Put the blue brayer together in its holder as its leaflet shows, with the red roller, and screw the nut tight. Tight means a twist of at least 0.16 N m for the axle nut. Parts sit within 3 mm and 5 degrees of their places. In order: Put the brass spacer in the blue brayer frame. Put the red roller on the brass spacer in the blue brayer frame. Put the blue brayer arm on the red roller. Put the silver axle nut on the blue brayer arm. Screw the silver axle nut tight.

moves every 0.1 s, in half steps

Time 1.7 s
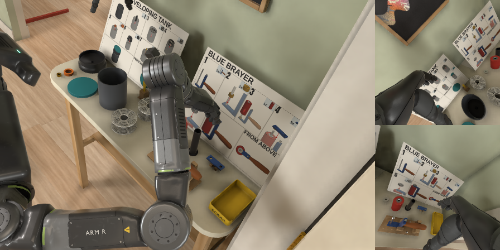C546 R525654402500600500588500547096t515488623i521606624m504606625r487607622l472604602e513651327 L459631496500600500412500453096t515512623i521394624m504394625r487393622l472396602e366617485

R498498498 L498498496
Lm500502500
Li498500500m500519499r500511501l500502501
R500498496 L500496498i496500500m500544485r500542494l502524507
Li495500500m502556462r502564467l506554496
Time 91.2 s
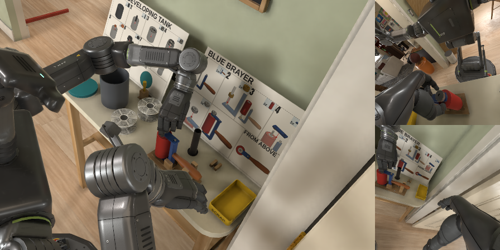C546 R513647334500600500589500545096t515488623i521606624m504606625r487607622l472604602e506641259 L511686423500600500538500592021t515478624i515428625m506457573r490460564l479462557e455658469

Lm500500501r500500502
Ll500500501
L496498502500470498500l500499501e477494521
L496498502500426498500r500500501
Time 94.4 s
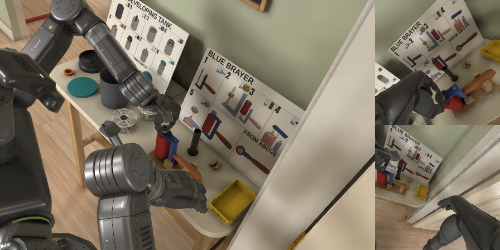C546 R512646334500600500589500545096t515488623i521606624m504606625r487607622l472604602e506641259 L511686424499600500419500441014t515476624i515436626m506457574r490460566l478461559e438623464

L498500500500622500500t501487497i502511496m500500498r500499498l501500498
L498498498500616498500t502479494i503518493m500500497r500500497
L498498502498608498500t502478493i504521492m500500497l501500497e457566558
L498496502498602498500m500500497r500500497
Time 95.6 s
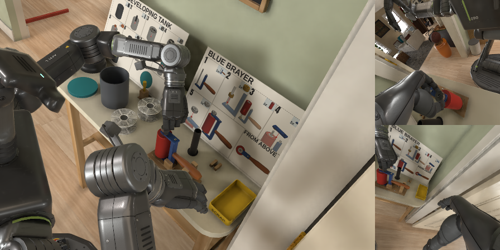C546 R513647334500600500589500545096t515488623i521606624m504606625r487607622l472604602e506641259 L511686424501600500500500600010t516471624i516437625m507456564r490459558l479460552e443655477

L498500500500608500500t501493498i501509497r500500499
L498500500500564500500t500499500i500502500m500500501r500500501
Lt499500499i500499500l500501501
L496500502502504500500t499501500i501498500r500500501
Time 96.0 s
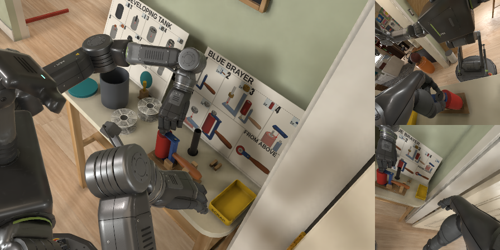C546 R513647334500600500589500545096t515488623i521606624m504606625r487607622l472604602e506642259 L511686424501600500538500593012t516473624i516436625m507456565r490459558l479460552e454657469

Lt499501500i501498500
L498498500t500502500i501498500
Lt500504500i500495500m500500503r500500502l501500502
Lt499504500i498494500m500500506r500502503l501500503
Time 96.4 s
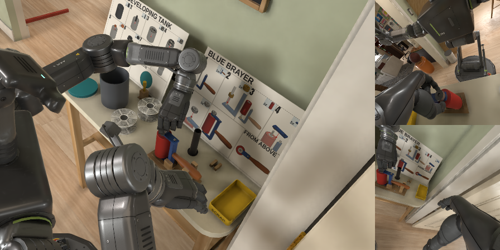C546 R513647334500600500589500545096t515488623i521606624m504606625r487607622l472604602e506642259 L511687424501600500538499592017t516476624i517431625m507456566r490460559l479461554e454657469

Li498495500m500500506r500500506l501501503
L496498500500482500500i499498500m500500506r500500504l500500502e486494511
L496498500500440500500r500499503l500500502
L496498502500402500500i500501500r500500502l500500502e423488558
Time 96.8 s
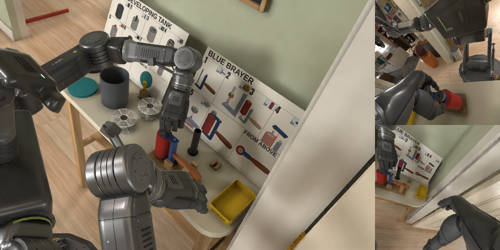C546 R513647334500600500589500545096t515488623i521606624m504606625r487607622l472604602e506641259 L511687423500600501516499599021t515478624i515428625m507457573r490460564l479461557e451656471

L496498504498380500500m500500501r500500502
L496498502498376498500l500500502e404472552
L496498498498378498500
L498496496498384498500e425440517
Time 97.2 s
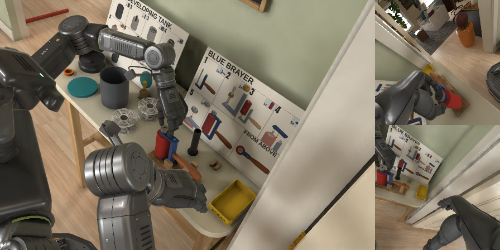C546 R512646334500600500589500545096t515488623i521606624m504606625r487607622l472604602e506641259 L511687424499600501439499579020t515478624i515428625m507457574r490460566l479461559e434651482

L498496498498390498500
L498496500500398498500
L496496498500402498500e481428477
L496496498500402498500
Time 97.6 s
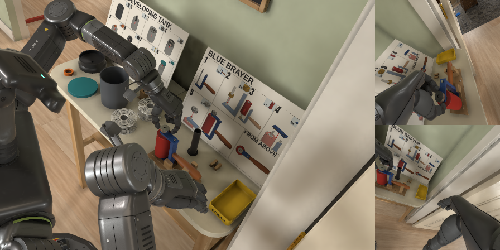C546 R513646334500600500589500545096t515488623i521606624m504606625r487607622l472604602e506642259 L511687424500600500403500523020t515478624i515428625m507457574r490460566l479461559e426638480

L496496498500398500500
L498498500500392500500
L500498500500386500500e553432426
L498498500500382500500
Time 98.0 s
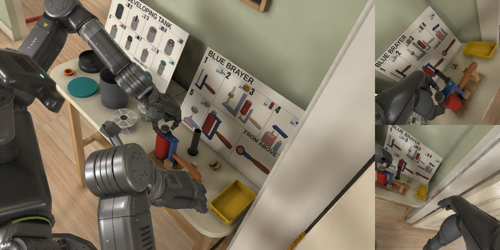C546 R513647334500600500589500545096t515488623i521606624m504606625r487607622l472604602e506642259 L511687424500600500412500453020t515478624i515428625m507457574r490460566l479461559e432625470

L496498498500376500500e572444401
L496498498500376500500
L496498498502376500500t500497500i500503500e574476403
L496500500500376502500t500496500i500505500
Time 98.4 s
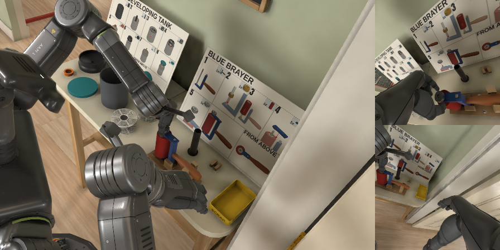C546 R513647334500600500589500545096t515488623i521606624m504606625r487607622l472604602e506641259 L511686424501600500475500403019t515477624i515430625m507457574r490460566l479461559e445617452

L496498498500388502500i500505500
L496500498500428502500t500496500i500505500e540508454
Li500505500
L496500500t500497501i500501500
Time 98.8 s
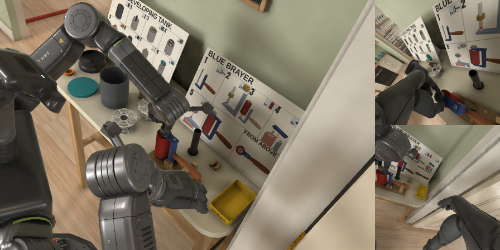C546 R513647334500600500589500545096t515488623i521606624m504606625r487607622l472604602e506641259 L511687424500600501516501401013t515473624i515434626m507457574r490460566l479461559e453618443

L496498500498514500500t500497500
L498498500498554500500t500495499i501508498
L498498502498594500500t501487496i502517495m500500497r500500498l500499498e452494556
L496498502500616500500t501480493i504525491r500500497l501500497
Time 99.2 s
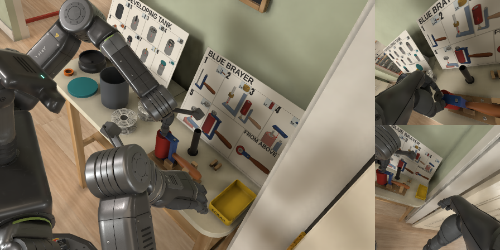C546 R513647334500600500589500545096t515488623i521606624m504606625r487607622l472604602e506641259 L511687424500600499476499403010t517472624i515436625m507457572r490460565l478461558e448617448

L496496502500622500500t501479493m500500497l501499497e430510585
L496496500500624500500t500478492i504522492m500500497r500500497l501499498
L496496500500622498500m500500497r500500497l501499498
L496496500500620498500t499479493i503522492m500500497l500500498e430556591
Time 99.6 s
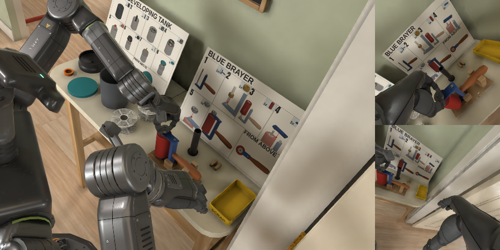C546 R513647334500600500589500545096t515488623i521606624m504606625r487607622l472604602e506641259 L511687423499600500413499451009t517470624i517436625m507457568r490460561l479460555e436622465

L496496502500618498500m500500497r500500497l500500498
L498496502500610498500
L500498502498604498500m500500497r500499497l500499498
L500496502498600500500
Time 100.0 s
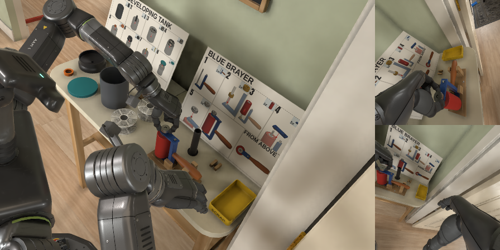C546 R512647334500600500589500545096t515488623i521606624m504606625r487607622l472604602e506641259 L511687423500600501402500521008t516470624i517437625m507456565r490460558l479459553e427635478

L498496502498600500500e510592536
L498496502498602500500m500499498r499499499l500499499
L496498504498606500500
L498498502498612500500
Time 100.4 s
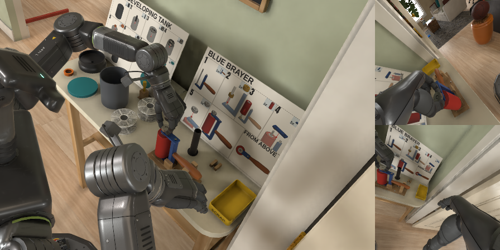C546 R512647334500600500589500545096t515488623i521606624m504606625r487607622l472604602e506642259 L510687423500600501438499578008t515470624i517438625m507456563r490459557l478458552e431650483

L498498502498616500500t502479493r500499499l500500499e571542475
L500498502498620500500
L500498500500622500500e592516444
L500498498498620500500t501483494i501516494r500499499
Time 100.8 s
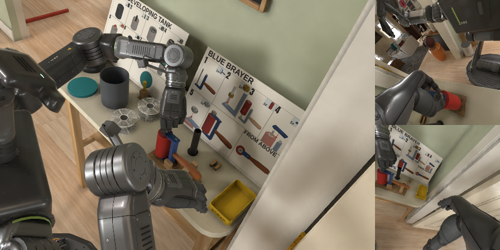C546 R512647334500600500589500545096t515488623i521606624m504606625r487607622l472604602e506642259 L510687424501600501512499599008t517470624i517438625m507455563r490458556l478458551e445657476

L500498496498584500500t499493498i500506498r500499500
Lt498500500i500499500r500501500
L498498498500510500500t498501500i501498500r500501501
L498498498t498501500i501498500
